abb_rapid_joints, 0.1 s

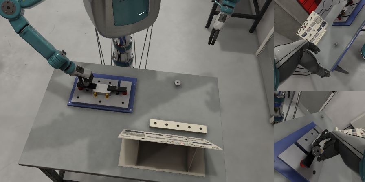R joints -7 80 -39 111 100 -24 -61, 263 -334 110, 0 0 -100, 48 88 0, 12, tips -5 28 125, 35 65 126, 7 45 70. L joints 19 86 -35 111 102 -43 -39, 374 369 259, 1 1 -100, -63 77 0, 83, tips 15 2 125, 21 -95 126, 4 -96 125. Torso joints 518. Base. Camera 1033 -456 1180, -47 27 -84, 44 90 4
T_ROB_R: MoveAbsJ [-6.7,80.3,-39.1,111.1,100.1,-23.9,-61.0], vmax, fine, tool0;
T_ROB_R: g_MoveTo 12.1;
T_ROB_R: Set_thumb [-5.1,27.7,124.5];
T_ROB_R: Set_index [34.6,65.0,125.7];
T_ROB_R: Set_middle [6.6,44.5,70.5];
T_ROB_L: MoveAbsJ [18.9,85.9,-35.1,110.6,102.4,-43.5,-39.1], vmax, fine, tool0;
T_ROB_L: g_MoveTo 82.7;
T_ROB_L: Set_thumb [14.7,2.1,124.5];
T_ROB_L: Set_index [21.3,-95.5,125.6];
T_ROB_L: Set_middle [4.0,-95.8,125.2];
Set_torso [517.7];
Set_base [0.0,0.0,0.0];

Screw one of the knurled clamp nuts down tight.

T_ROB_R: g_MoveTo 0.0;
T_ROB_R: Set_thumb [1.7,38.3,124.6];
T_ROB_R: Set_index [28.7,55.0,123.6];
T_ROB_R: Set_middle [6.5,44.5,70.2];
T_ROB_L: g_MoveTo 82.3;
T_ROB_L: Set_thumb [14.8,2.1,124.6];
T_ROB_L: Set_middle [4.0,-95.6,125.2];
